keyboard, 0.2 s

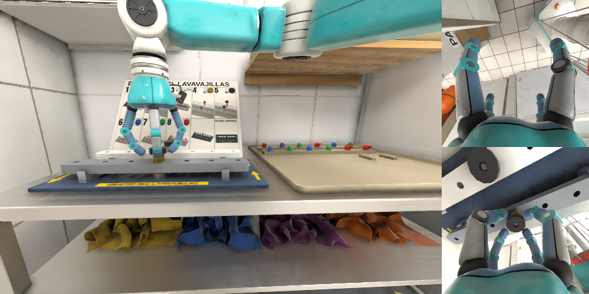R -126 61 284, -1 100 0, 40 1 -92, 40, tips 0 -26 123, 26 0 123, 0 27 123, -27 0 123. L -404 5 -105, 0 100 0, 83 0 56, 126, tips 0 73 123, 73 0 123, 0 -73 123, -73 0 123. Base. Head -34 12. Camera 132, 0 20 98, 100 0 0

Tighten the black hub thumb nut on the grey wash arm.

R> a1 f1 q23 x1
